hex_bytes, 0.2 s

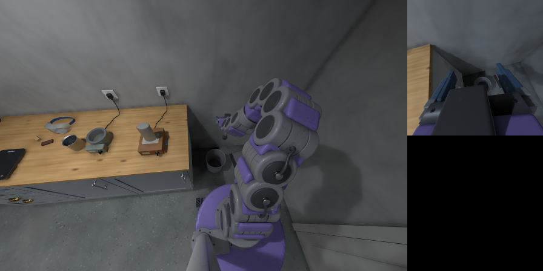R 140 695 564, 1 64 77, 100 -1 0, 94. Base. Head -4 58. Camera 1782, 0 85 53, 100 0 0

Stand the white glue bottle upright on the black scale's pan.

8B480276C800800800000800800800800800
